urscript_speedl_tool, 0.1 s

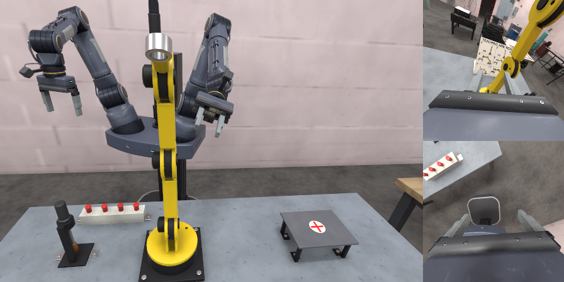R -515 285 758, 0 100 0, -97 0 23, 110. L 1 232 531, -14 29 -95, -95 -30 5, 47. Base. Camera 593, 2 45 89, 100 -5 0

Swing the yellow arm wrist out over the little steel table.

speedl(in_tool([0.000, 0.000, 0.000, 0.00, 0.00, 0.00]), a=5) # right
rq_move(0) # right
speedl(in_tool([0.101, 0.008, 0.062, -0.47, 0.38, -0.40]), a=5) # left
rq_move(147) # left
set_base([0.000, 0.000, 0.00])
